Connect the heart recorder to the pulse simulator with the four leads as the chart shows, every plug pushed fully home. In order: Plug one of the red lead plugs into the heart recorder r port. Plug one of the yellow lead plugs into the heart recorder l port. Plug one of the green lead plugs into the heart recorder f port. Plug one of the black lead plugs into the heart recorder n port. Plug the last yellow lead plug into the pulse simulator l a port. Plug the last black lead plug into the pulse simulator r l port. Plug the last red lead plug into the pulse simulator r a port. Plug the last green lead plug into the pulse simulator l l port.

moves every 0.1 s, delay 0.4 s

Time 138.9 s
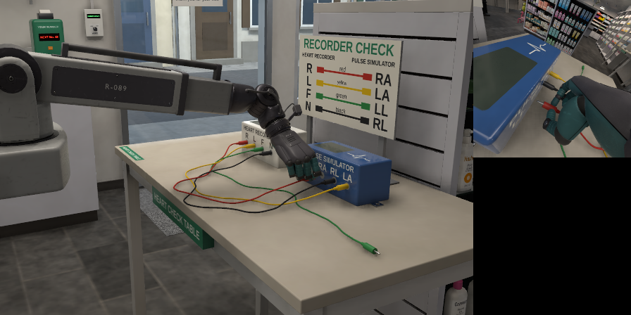C516 R547604550523597512547500412000t518537604i519559604m507533574r492529567l483530560e497553557

R504499501
hold
hold
hold
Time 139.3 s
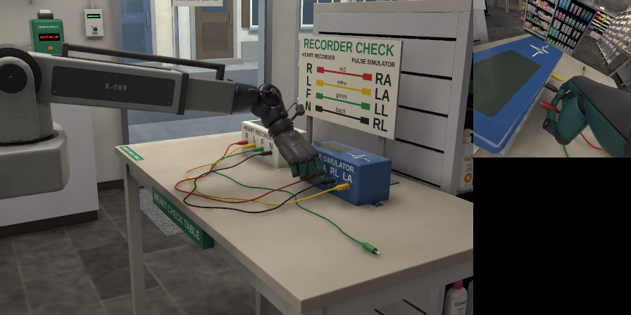C516 R549604551523597512547500412000t518536604i519559604m507533577r492529569l483531561e499553558

R501501501t500505497i500494497m500500501r499500500l500500502
Rt501508495i501491494m500500499r500500498l501500501
R502501502t501510494i502490493m500500497r500500497l501500498
R503500502i502490494m500499496r500499496l501500497
R504500502m500499496r500499496l501500497
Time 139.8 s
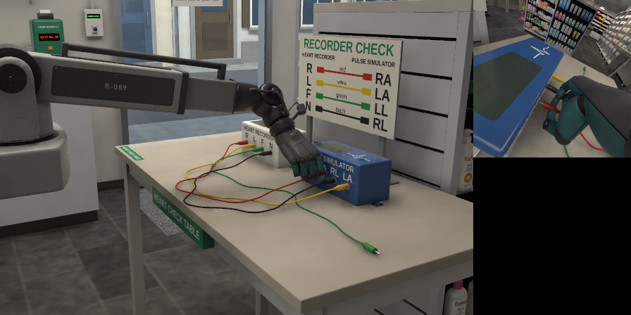C516 R549604551523597512547500412000t518536604i519559604m507533577r492529569l483531561e499553558

R505500502t502512493i502489494m500500496r500500496
R505500503t502515491i503487492
R505499503t503516489i503486490l500500499
R506500503t503518487i502484488r499500498
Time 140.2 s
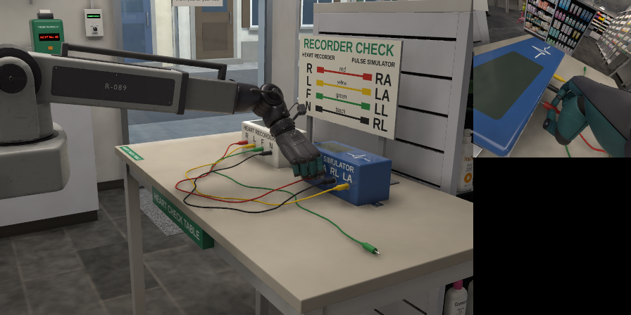C516 R550604552523597512547500412000t517537604i519557603m507533574r492529567l483531560e500553558

R507501503t504520485i504483488
R507502504t504521484i504483487l501500500
R506501505
R506501504m500500499
